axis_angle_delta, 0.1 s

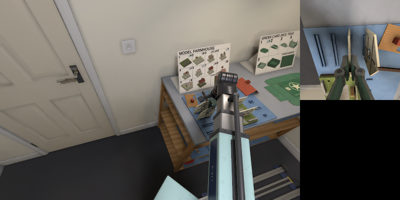R 586 201 958, 1 0 -100, 61 80 0, 3. Base. Camera 17 215 1590, 51 38 -77, 59 -81 0

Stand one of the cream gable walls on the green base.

position: -0.1 -0.1 0.9; rotation: -0.77 0.57 -0.29 0.2; gripper: 0.0
base: 0.0 0.0 0.0
